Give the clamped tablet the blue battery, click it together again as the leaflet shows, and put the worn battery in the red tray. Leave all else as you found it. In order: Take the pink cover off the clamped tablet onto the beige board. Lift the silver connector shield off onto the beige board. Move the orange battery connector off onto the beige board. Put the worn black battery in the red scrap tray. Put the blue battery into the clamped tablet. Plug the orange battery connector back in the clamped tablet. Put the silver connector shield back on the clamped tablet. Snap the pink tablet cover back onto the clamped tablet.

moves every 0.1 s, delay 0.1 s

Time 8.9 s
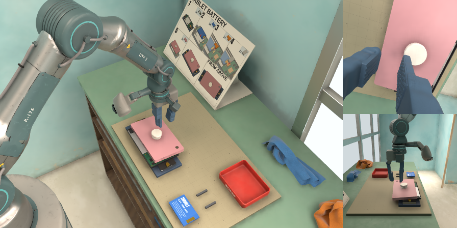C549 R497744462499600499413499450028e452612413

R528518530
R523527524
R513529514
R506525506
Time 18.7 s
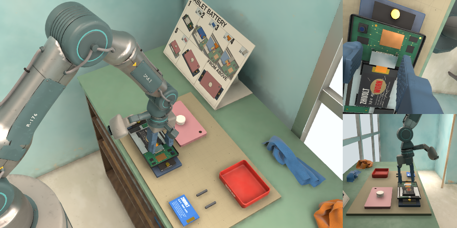C549 R487751435486599492415484451051e456608405

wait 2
R499504499500500500497
R498510499
R498513499
R499510500
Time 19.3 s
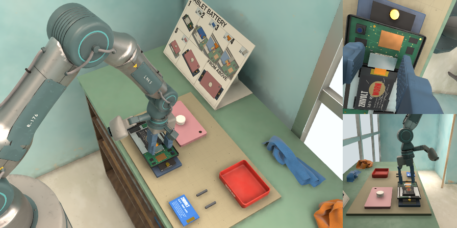C549 R487754435486599492415484451048e457611406

R500505500
R501501501
hold
hold
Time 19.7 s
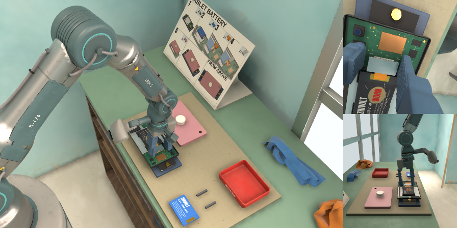C549 R487756435486599492415484451047e458612406

R500501500500500500484
hold
hold
hold
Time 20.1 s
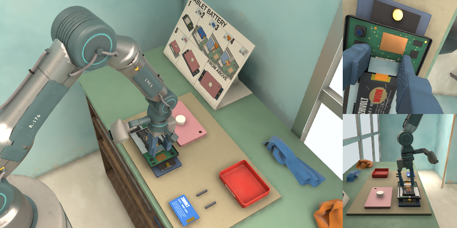C549 R487756435487599492414484451039e458612407

hold
hold
R499495499
R499491499
R501485500
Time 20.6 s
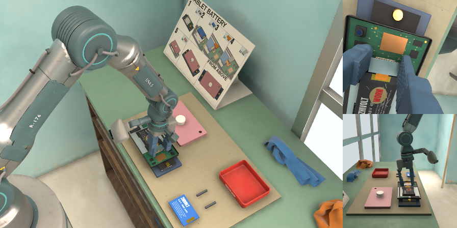C549 R487755435486599492415484451039e457611406

R504482501500502500500
R513482503500508500500
R524483505500513500500
R531488507500516500500
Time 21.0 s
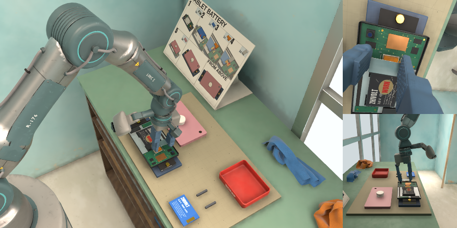C549 R493748436485599493410484460039e458609403

R534493507500517500500
R535497507500517500500
R534499507500518499500
R534499507500518499500
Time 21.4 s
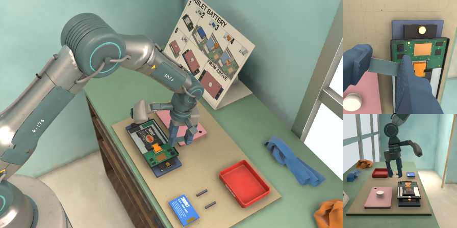C549 R508747439483599497403483485039e464615402

R534499507501517499500
R535502507501517499500
R534506507500518499500
R532516507500517499500
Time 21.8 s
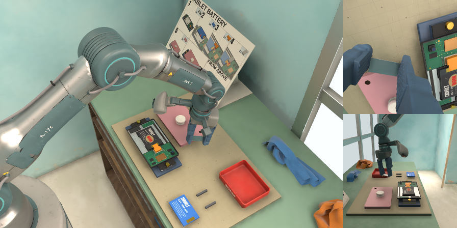C549 R523748442483599501402483510039e471624401

R527526506501514499500
R517530504501509499500
R508528501500505499500
R502519500
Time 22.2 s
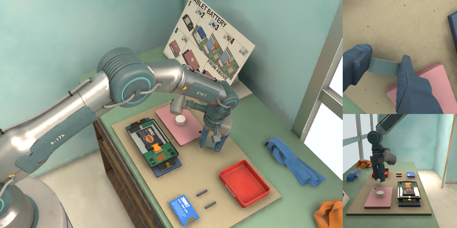C549 R532760444484599504405483525039e478638402

R499511499501500499514
R499504500501500499508
hold
hold
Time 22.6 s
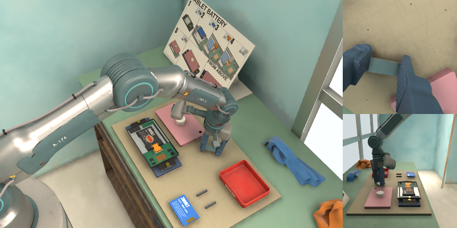C549 R532763444485599504405484525046e478640403

hold
hold
R498492499
R496483500
R488472500500505501500
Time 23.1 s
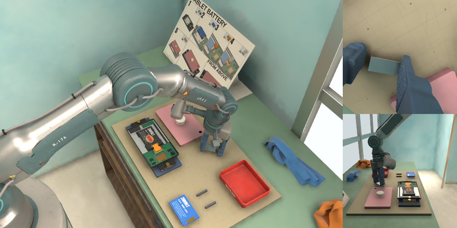C549 R532761444485599504405484525047e477637402

R478467501501510501489
R470471500502514502500
R465481499502517503500
R464490500501518503500
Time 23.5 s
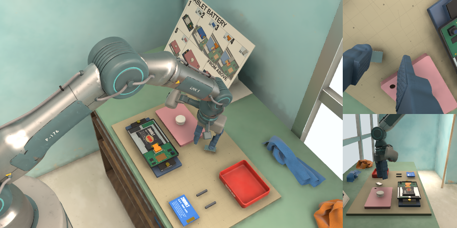C549 R523750444484598509410482540036e471622400

R463493500501518502500
R462496500502518502500
R462497500502518503500
R463499500502518503500
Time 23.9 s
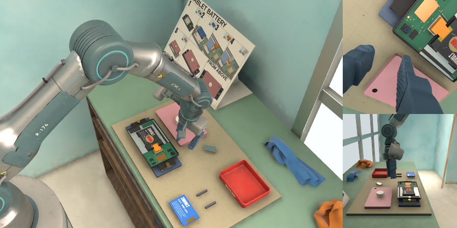C549 R507748444484598515425478562036e464613399

R464500500502518503500
R465501500502517502500
R468502500501515502500
R476504500501511502500
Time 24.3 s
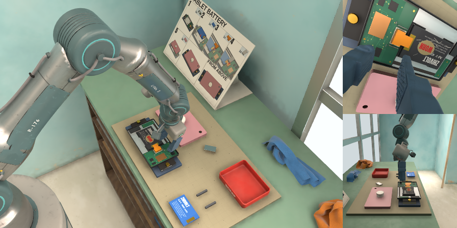C549 R493749445486597522444474579036e459607399

R486505500501506501500
R494503499500503500500
R498501499500501500500
hold
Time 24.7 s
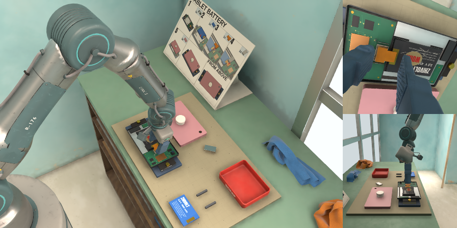C549 R488751445487596523452473584036e458606400

hold
R498503500500500500496
R497507500
R498509500
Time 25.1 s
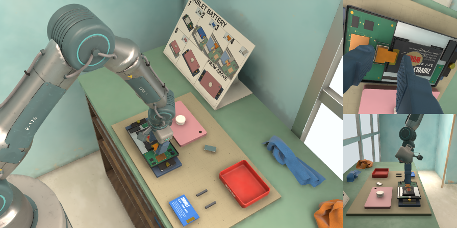C549 R488752445486596523452473583033e459608401

R499509499500499500500
R499507499
R499505500
hold
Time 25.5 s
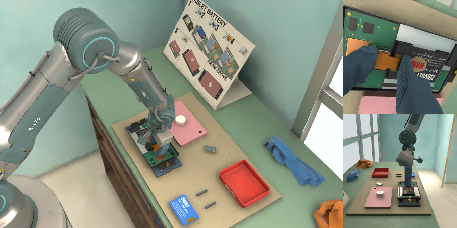C549 R488756445486596523451473583032e460610402

hold
hold
R499501500501500500497
R499501499
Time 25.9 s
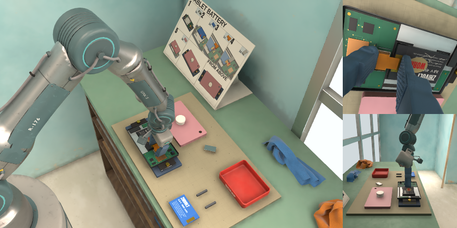C549 R488756445486596523451474583032e460610402

R499501498
hold
hold
hold
